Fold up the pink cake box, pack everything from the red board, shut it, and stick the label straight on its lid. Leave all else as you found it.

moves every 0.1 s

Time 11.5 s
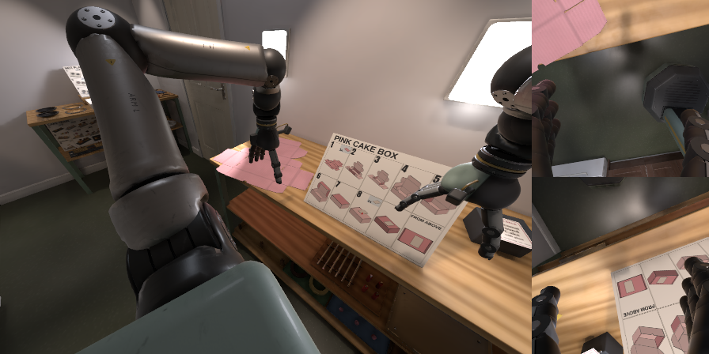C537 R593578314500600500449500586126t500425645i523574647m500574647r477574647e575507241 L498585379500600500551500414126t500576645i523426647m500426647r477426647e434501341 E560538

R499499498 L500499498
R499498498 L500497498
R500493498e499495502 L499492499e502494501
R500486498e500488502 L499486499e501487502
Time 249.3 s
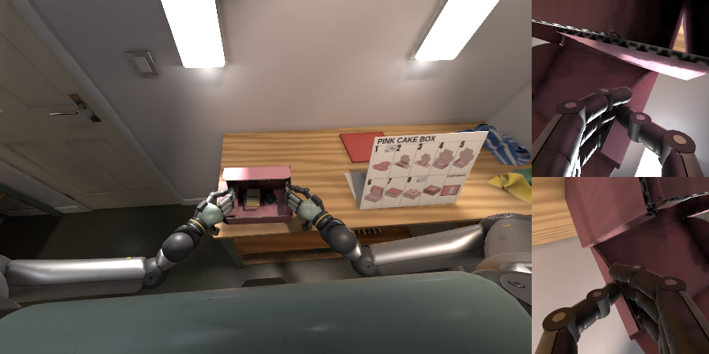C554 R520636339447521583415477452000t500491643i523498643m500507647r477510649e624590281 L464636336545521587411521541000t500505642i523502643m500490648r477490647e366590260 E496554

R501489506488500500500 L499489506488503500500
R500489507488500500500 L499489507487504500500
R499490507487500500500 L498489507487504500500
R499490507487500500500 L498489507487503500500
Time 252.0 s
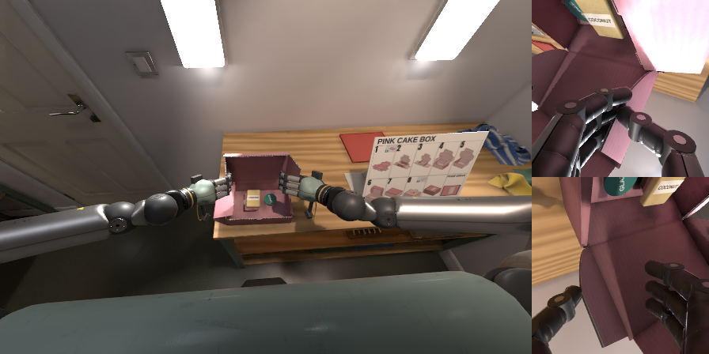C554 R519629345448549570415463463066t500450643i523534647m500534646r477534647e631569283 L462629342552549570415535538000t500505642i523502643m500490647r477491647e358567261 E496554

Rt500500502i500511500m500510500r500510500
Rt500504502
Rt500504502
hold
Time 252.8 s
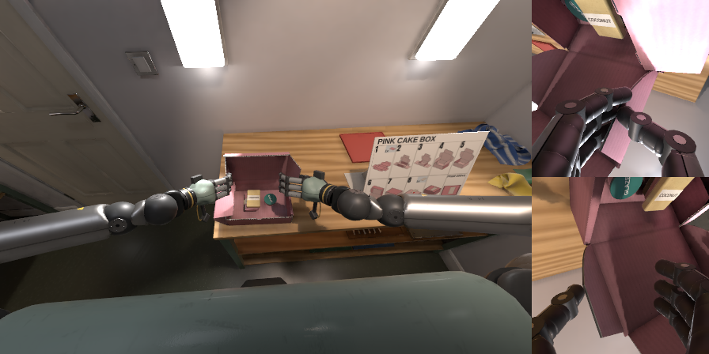C554 R521627343447551568415469457074t500452645i523544647m500544646r477544647e633566280 L462629342552549570415535538000t500505642i523502643m500490647r477491647e358567261 E496554

R511490485502488488500t500499500 Lt500497499m500511495r500511495
R509493487502488487500t500500499
R506496488502488487500t500501500
R504499490502488487500t500502500
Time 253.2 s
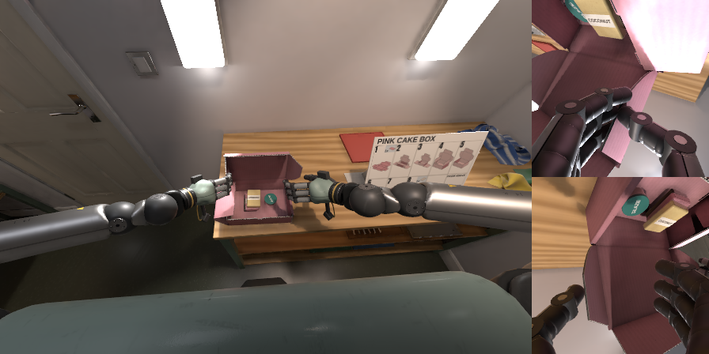C554 R525625338446559560420486442074t500452645i523544647m500544646r477544647e636560275 L462629342552549570415535538000t500506642i523502643m500491647r477491647e358568262 E496554

R501502490502487488500t500502500
R499504491502487488500e496492510
R499505493503488487500
R498506493503488487500
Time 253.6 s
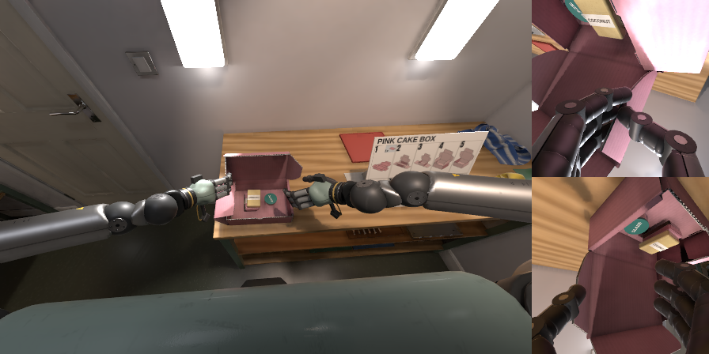C554 R525626334447566553431503427072t500454645i523544647m500544646r477544647e636557278 L462629342552549570415535538000t500506642i523502643m500491647r477491647e358567262 E496554

R497507493502488487500
R497507493502488487500
R497506493502488487500
R497506492502488488500
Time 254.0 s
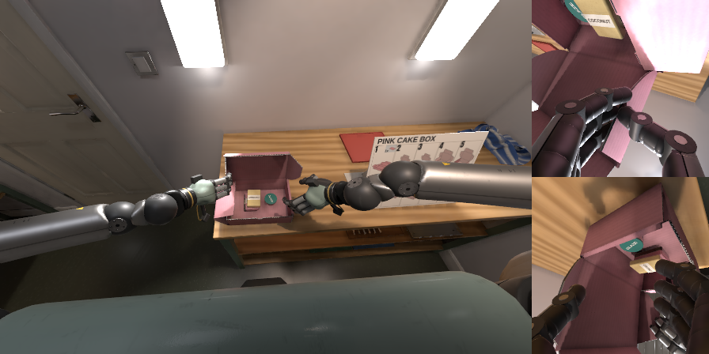C554 R524630331451575546448517416072t500454645i523544647m500544646r477544647e632555285 L462629342552549570415535538000t500506642i523502643m500491647r477491647e358567262 E496554

R497507492502488487500
R497507492502488487500
R497506493502488487500
R497507493502488487500
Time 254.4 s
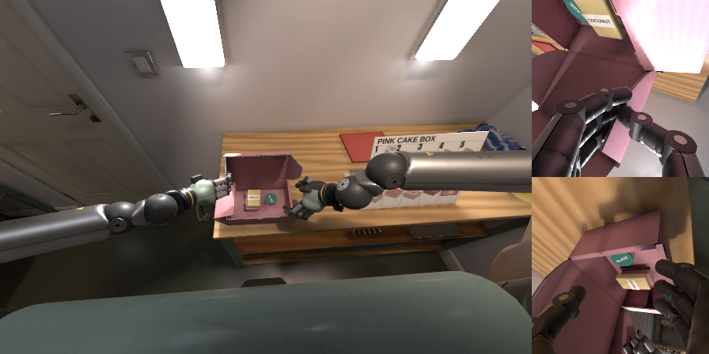C554 R523633328458582540469528409072t500454645i523544647m500544646r477544647e626554295 L462629342552549570415535538000t500506642i523502643m500491647r477491647e358567261 E496554

R497507493503488488500
R497507492502488488500
R497508492502488487500e474491528
R498511494502489488500e475494525
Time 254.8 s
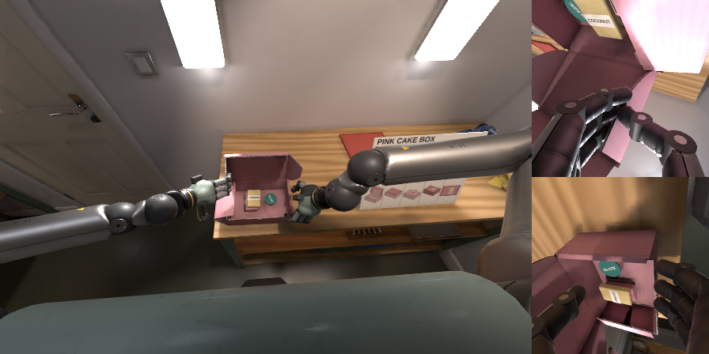C554 R521638325468588536495536407072t500454645i523544647m500544646r477544647e617552305 L462629342552549570415535538000t500506642i523502643m500491647r477491647e358568262 E496554

R498517496502491491500e480503517
R499521497501494494500
R499520499
R500516499
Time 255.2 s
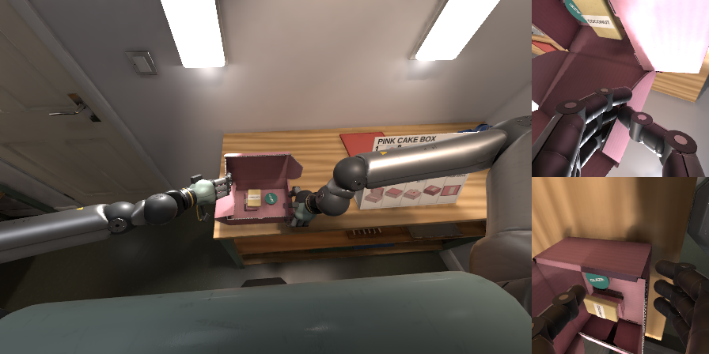C554 R521645324472590535504537407072t500454645i523544647m500544646r477544647e611555310 L462629342552549570415535538000t500506642i523502643m500491647r477491647e358567261 E496554

R501507499
hold
hold
hold
R503502505500499500500 L501499498
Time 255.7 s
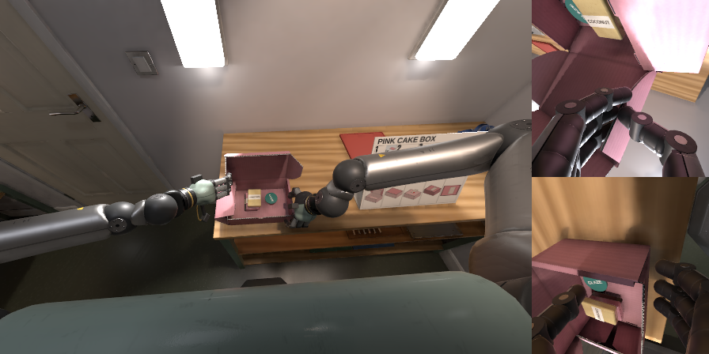C554 R521647325472590535504537407072t500454645i523544647m500544646r477544647e611556310 L462629342552549570415535538000t500507642i523502643m500491647r477491647e358567261 E496554

R505504510 L501499496
R504503510500499500500 L501499495
R502502508 L501499495
R500504504
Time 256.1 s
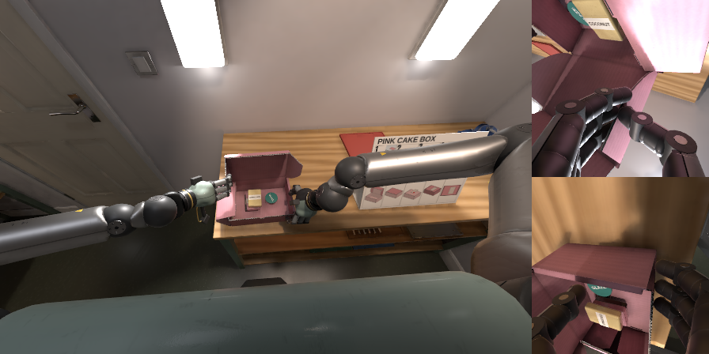C554 R522649329472590534506537407073t500454645i523544647m500544646r477544647e613557308 L462629340552549570415535538000t500507642i523502643m500491647r477491647e357568261 E496554

R500506501
R500507499
R500507499
R501505498
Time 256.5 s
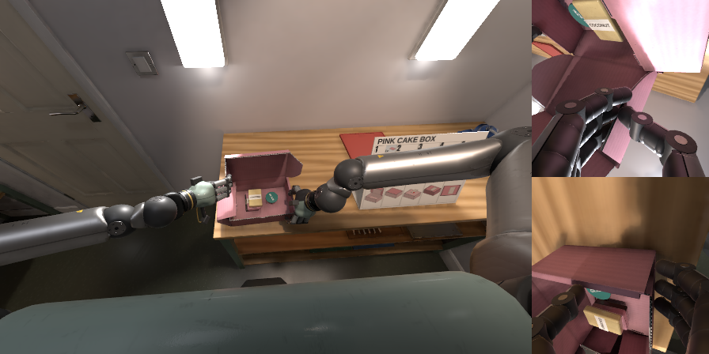C554 R522651329472589535505538408074t500453645i523544647m500544646r477544647e613559308 L462629340552549570415535538000t500507642i523502643m500491647r477491647e358568261 E496554

R501504499
Rt500503500
hold
Rt500504501
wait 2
Rt500505501
hold
Rt500505501 L501499500
Rt500506500
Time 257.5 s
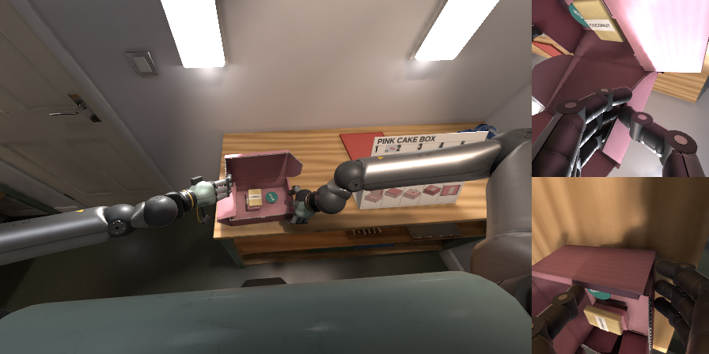C554 R522651330472589536505539408074t500452645i523544647m500544646r477544647e614559308 L462629341552549570415535538000t500507642i523502643m500491647r477491647e358568261 E496554

hold
hold
R501499498
R501492497t500506500
R501482493
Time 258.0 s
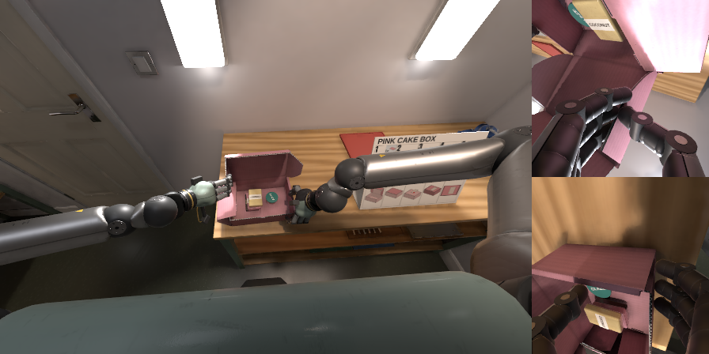C554 R522650329472589535505538408071t500456645i523544647m500544646r477544647e614558308 L463629341552549570415535538000t500507642i523502643m500491647r477491647e358568261 E496554

R502473490499501501500t500501500
R505467494496505503500t500497500e508478495
R509465501492509506500e514475487
R510473506492510507500t500497500e515482485 Le500499502
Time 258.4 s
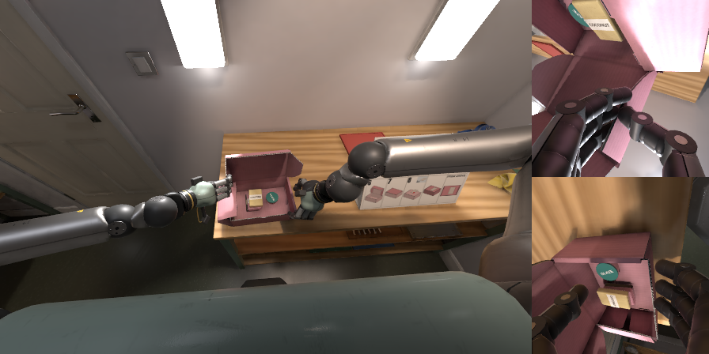C554 R525635328469590531495531405071t500456645i523544647m500544646r477544647e617549305 L463628341552549570415536538000t500507642i523502643m500491647r477491647e358567261 E496554

R509482508493509506500
R508486510494507505500
R508488510494507505500
R509485511494508505500
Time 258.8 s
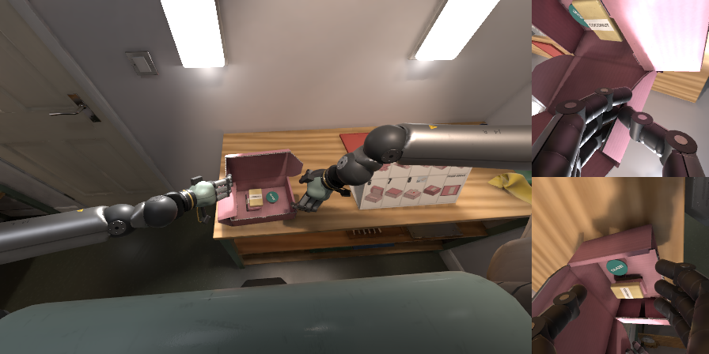C554 R528630331466590527483522404072t500455645i523544647m500544646r477544647e623546299 L462629340552549570415535538000t500507642i523502643m500491647r477491647e358567261 E496554

R509484512494508506500
R509483513494508506500
R509484513494508506500
R509484515494508506500
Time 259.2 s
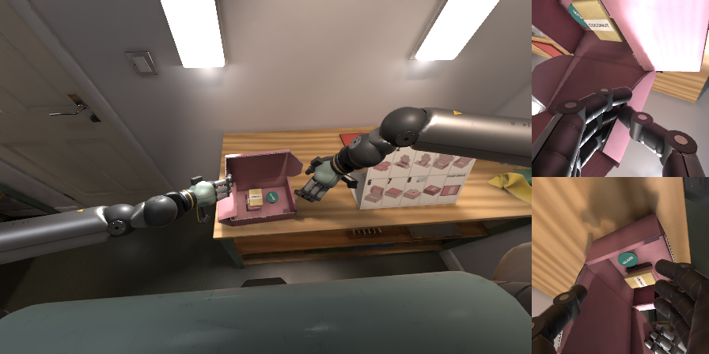C554 R532623337461589523470511405072t500455645i523544647m500544646r477544647e627544294 L462629341552549570415535538000t500507642i523502643m500491647r477491647e357567261 E496554

R507483516494507506500
R506482518493508506500
R505483518493508506500
R503485520493508506500
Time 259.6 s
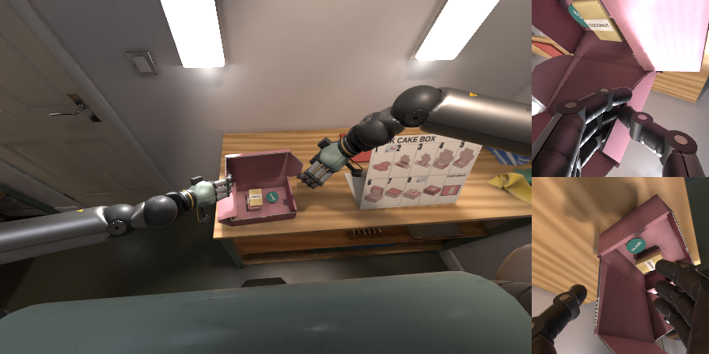C554 R534616345455588519458498409072t500455645i523544647m500544646r477544647e628543292 L462629341552549570415535538000t500507642i523502643m500491647r477491647e357567261 E496554

R500487520493507507500
R499487520492507507500
R498491520492507507500e493496509
R491505518494506506500
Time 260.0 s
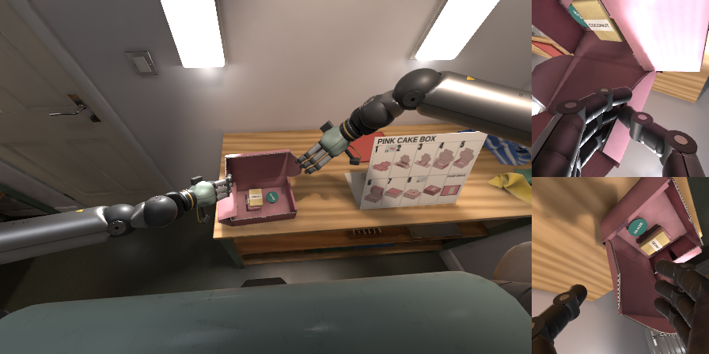C554 R534611354448585513450483415072t500455645i523544647m500544646r477544647e626542294 L462629340552549570415535538000t500507642i523502643m500491647r477491647e357567261 E496554

R483520515496504504500
R482525509498502502500
R485522504
R491513500
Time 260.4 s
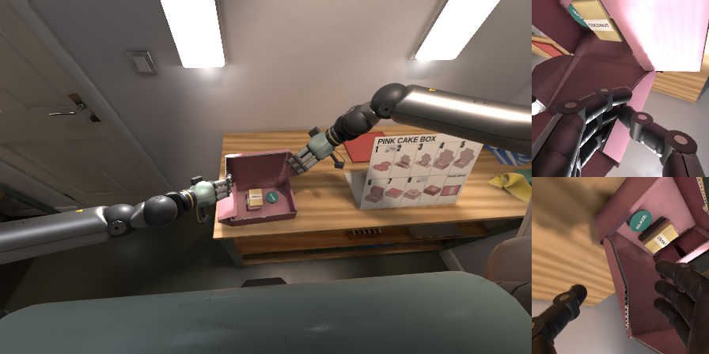C554 R527620359446583512447477418072t500455645i523544647m500544646r477544647e621546301 L463629340552549570415535538000t500507642i523502643m500491647r477491647e358567261 E496554

hold
hold
hold
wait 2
R500499500
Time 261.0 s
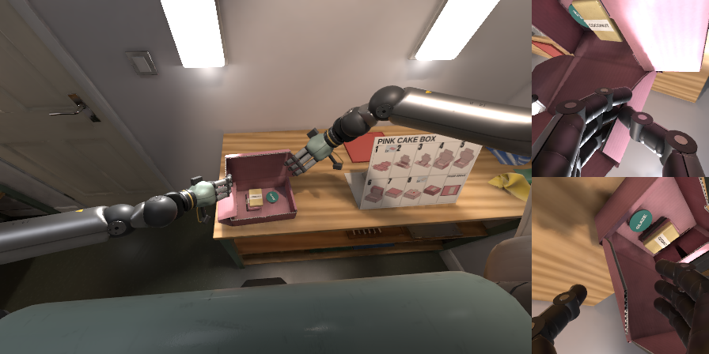C554 R526621359446583512447478418072t500455645i523544647m500544646r477544647e621546301 L462629340552549570415535538000t500507642i523502643m500491647r477491647e358567261 E496554

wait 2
R501499499
Lm500509496r500511495
hold
R500499499t500503500i500496500m500496500r500497500
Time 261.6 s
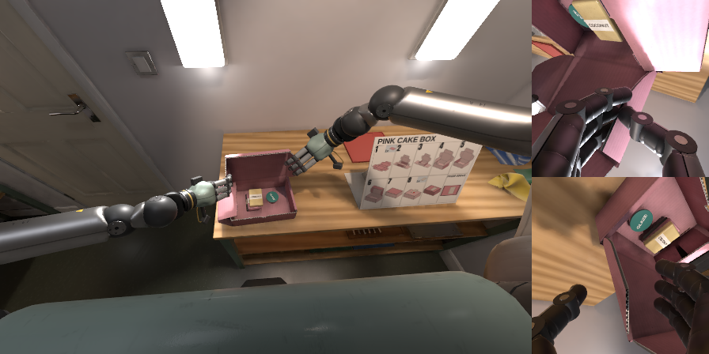C554 R526621359446583512447478418072t500455645i523544647m500544646r477544647e621546301 L462629340552549570415535538000t500507642i523502643m500491647r477491647e357567261 E496554

Rt500505500i500495500m500495500r500495500
Ri500495500m500495500r500495500
Rt500505500i500495500m500495500r500495500
Rt500505500i500495500m500495500r500495500
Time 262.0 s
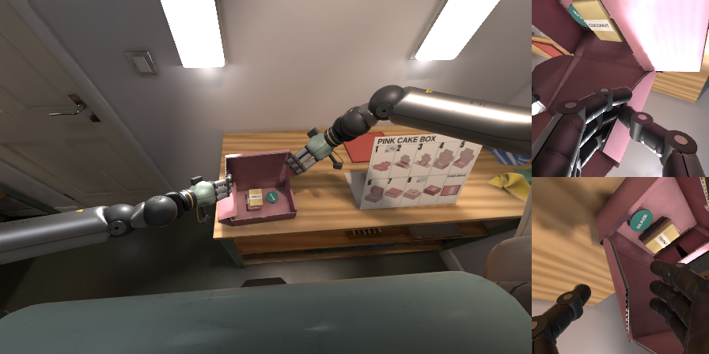C554 R526621359446583512447478418062t500459645i523539647m500539646r477539647e621546301 L462629340552549570415535538000t500507642i523502643m500491647r477491647e357567261 E496554

Rt500505500i500495500m500495500r500495500
Rt500505500i500495500m500495500r500495500
Rt500505500i500495500m500495500r500495500
Rt500505500i500495500m500495500r500495500
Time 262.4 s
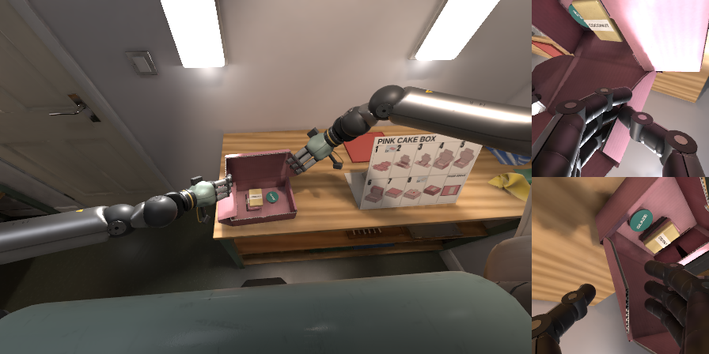C554 R526621359446583512447478418050t500465645i523533647m500533647r477533647e621546301 L462629340552549570415535538000t500507642i523502643m500491647r477491647e357567261 E496554

Rt500505500i500495500m500495500r500495500
Rt500505500i500495500m500495500r500495500
Rt500505500i500495500m500495500r500495500
Rt500505500i500495500m500495500r500495500
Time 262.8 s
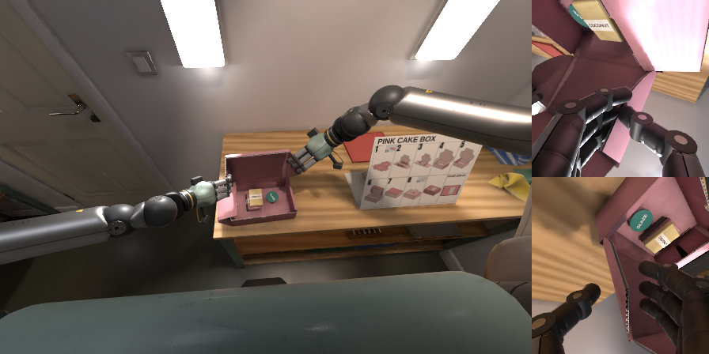C554 R526621359446583512447478418039t500470645i523527647m500527647r477527647e621546301 L462629340552549570415535538000t500507642i523502643m500491647r477491647e357567261 E496554

Rt500505500i500495500m500495500r500495500
Rt500505500i500495500m500495500r500495500
Rt500505500i500495500m500495500r500495500
Rt500505500i500495500m500495500r500495500
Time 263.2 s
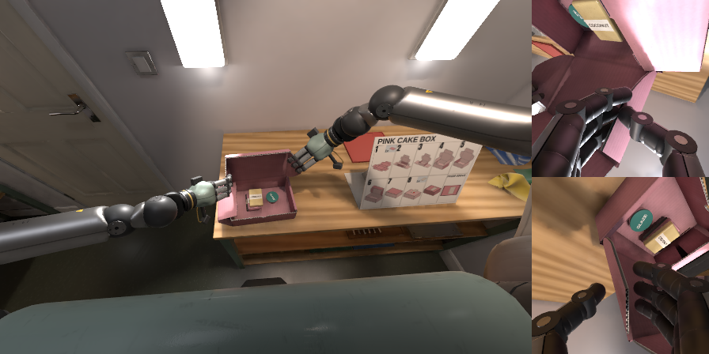C554 R526621359446583512447478418028t500476645i523521647m500521647r477521647e621546301 L462629340552549570415535538000t500507642i523502643m500491647r477491647e357567261 E496554

Rt500505500i500495500m500495500r500495500
Rt500505500i500495500m500495500r500495500
Rt500505500i500495500m500495500r500495500
Rt500505500i500495500m500495500r500495500
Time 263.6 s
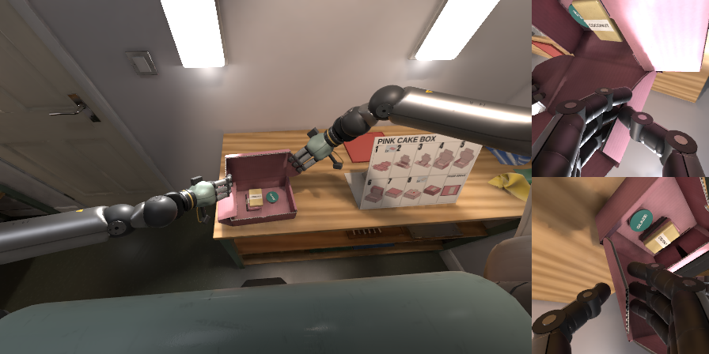C554 R526621359446583512447478418017t500481645i523515647m500515647r477516647e621546301 L462629340552549570415535538000t500507642i523502643m500491647r477491647e357567261 E496554

Rt500505500i500495500m500495500r500495500
Rt500505500i500495500m500495500r500495500
Rt500505500i500495500m500495500r500495500
Rt500505500i500495500m500495500r500494500
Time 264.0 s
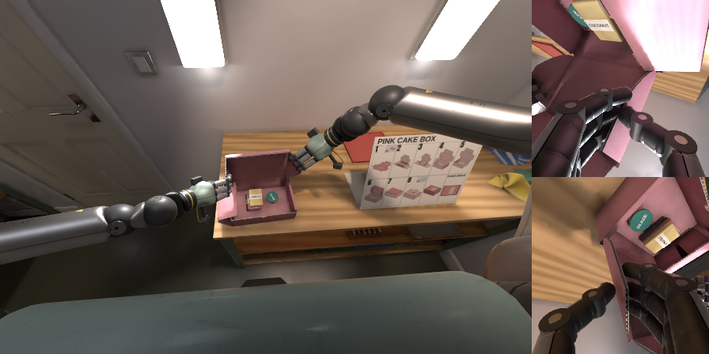C554 R526621359446583512447478418005t500486645i523510647m500510647r477510647e621546301 L462629340552549570415535538000t500507642i523502643m500491647r477491647e357567261 E496554

Rt500505500i500495500m500495500r500494500
Rt500505500i500495500m500495500r500495500
Rt500501499i500499499m500499499r500498499
Rt500507496i500497498m500497498r500495497
Rt500514492i500494496m500493496r500492495
Rt500519490i500492496m500491496r500490495
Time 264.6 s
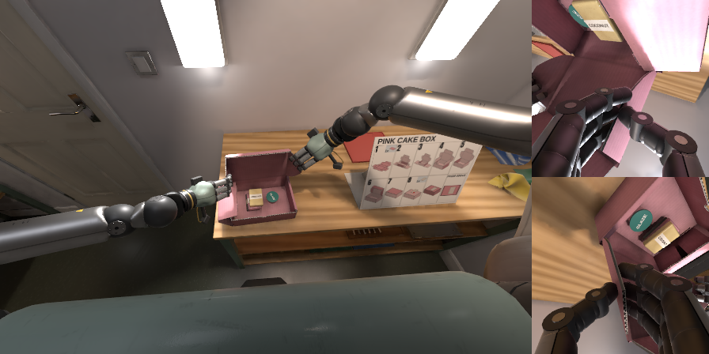C554 R526621359446583512447478418000t500490644i523505646m500506646r477507646e621546301 L462629340552549570415535538000t500507642i523502643m500491647r477491647e358567261 E496554

Rt500517491
Rr500490496
Rt500516492
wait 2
Lt500498499m500504498r500506497
L500499498t500499500m500501500r500501500
L500498498t500501500i500499500m500499500r500499500
L498497497499500499500
L493492491496501496500t500502500i500498500m500499499r500500499
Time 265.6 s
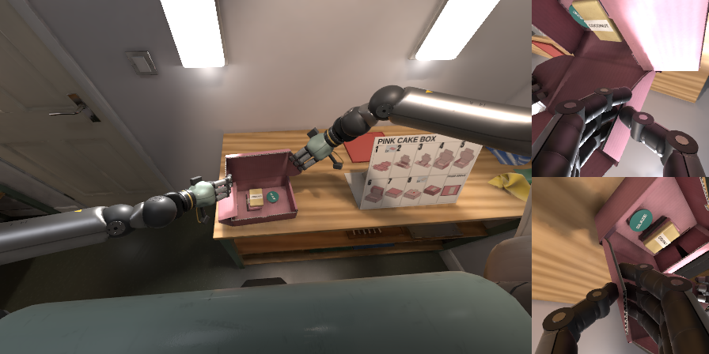C554 R526621359446583512447478418000t500490644i523505646m500506646r477506646e621546301 L462628340552550570415536538001t500508643i523502643m500489648r477489648e357566260 E496554

L487488484491502493500i500498500r500499499
L485489481487503492500t500505500i500494501m500495500r500496499
L486493484486504491500t500511501i500485502m500492500r500493498
L487499490486504491500t500517501i500481503m500490500r500490498
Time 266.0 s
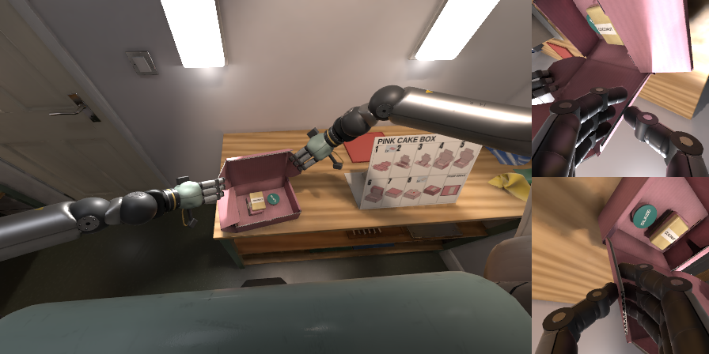C554 R526621359445583512447478418000t500491644i523505645m500506646r477507647e621546302 L457624333561554559421552534011t500514643i523495644m500486647r477483647e353559250 E496554

L487505494485503491500t500520501i500480502m500489500r500488498
L488509497485503491500t500515501i500483501m500488500r500489500
L490510498485504491500t500511501i500485501m500488500r500491501
Ri500493498m500491496r500489495 L490510498485504491500t500508501i500488501m500490500r500492501
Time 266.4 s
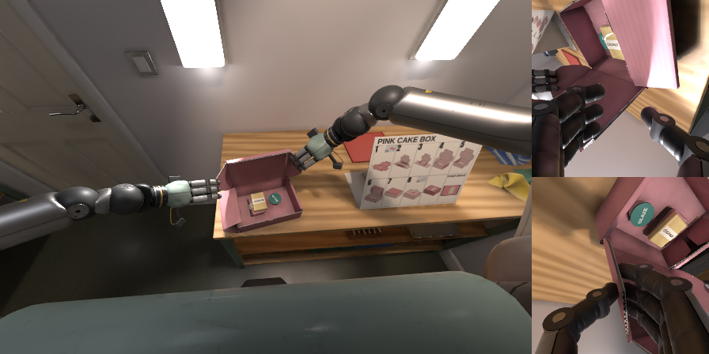C554 R526621359446583512447478418000t500491644i523505645m500506646r477507647e621546302 L452628331571556543431568524042t500532645i523473646m500472647r477470646e353558248 E496554

L490511499485503491500t500504500i500492500r500495500
L490511499486503491500
L490512498486503491500
L491512498486503491500
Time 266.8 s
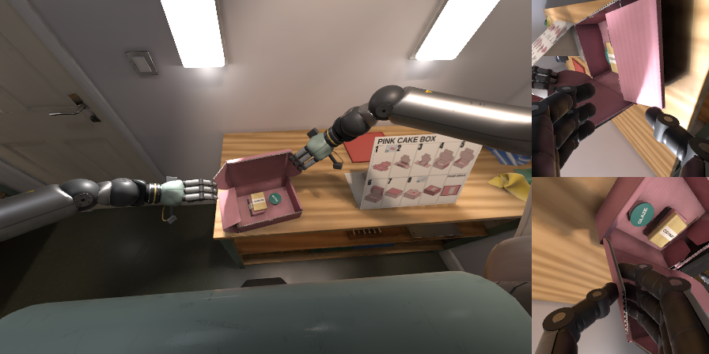C554 R526621359446583512447478418000t500491644i523505646m500506646r477507647e621546301 L447633330580553527443581510052t500536645i523466647m500466647r477465646e354559251 E496554

L491513498486504491500
L494518498487503491500
L497524499489502493500
L501528499493502496500
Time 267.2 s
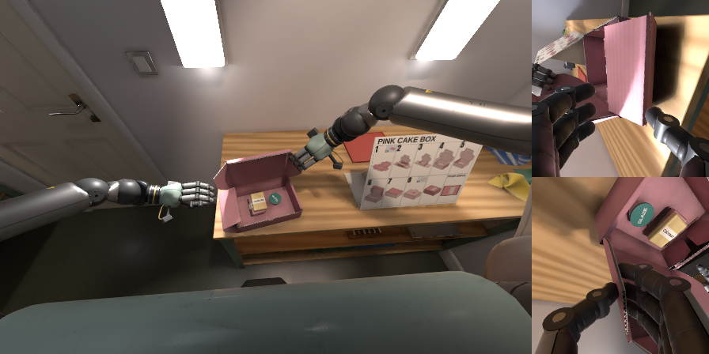C554 R526621359446583512447478418000t500491644i523505646m500506646r477507647e621546301 L445639330587547515453588497052t500536645i523465646m500466647r477465646e356563258 E496554

L505525499e508512519
L505516498
hold
L500499499
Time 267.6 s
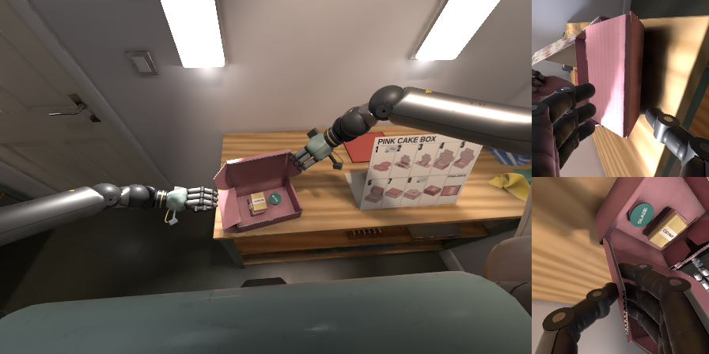C554 R526621359446583512447478418000t500491644i523505646m500506646r477507647e621546301 L446648329588545512455589494052t500536645i523465646m500466647r477465646e358566262 E496554

L500498499500500500500
hold
L502500499500499500500
L510503493500496501500
